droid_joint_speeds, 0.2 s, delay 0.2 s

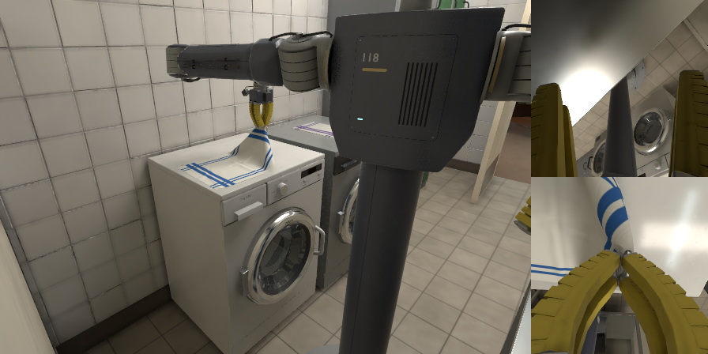R joints 70 89 116 112 -56 -102 -63, -318 -590 994, 0 0 -100, -96 29 0, 0. L joints 99 51 -78 122 -121 128 -118, 465 249 1171, 0 0 -100, 56 -83 0, 110. Camera 789 111 1319, -78 -48 -40, -52 85 -1

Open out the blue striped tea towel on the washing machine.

[0.00, 0.00, 0.00, 0.00, 0.00, 0.00, 0.00, 1.00, 0.00, 0.00, 0.00, 0.00, 0.00, 0.00, 0.00, 0.00]
